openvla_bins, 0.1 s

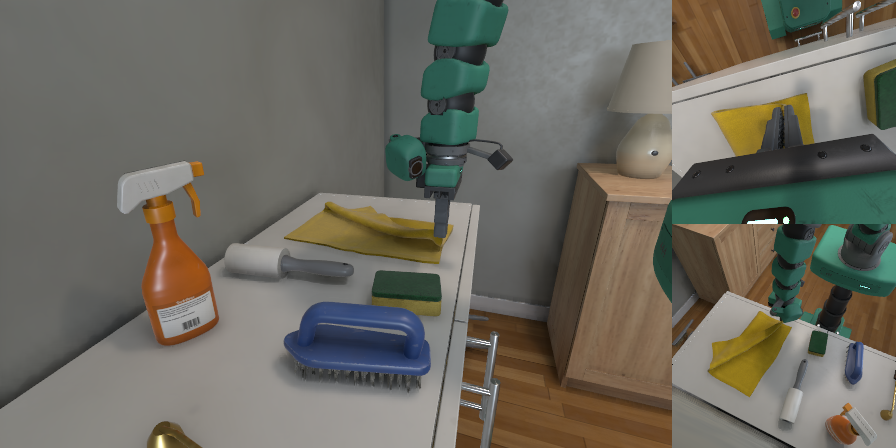R 187 8 626, 4 93 37, -40 36 -84, 4. Camera 302, -5 -93 -37

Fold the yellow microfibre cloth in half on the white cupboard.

127 134 127 128 128 128 0
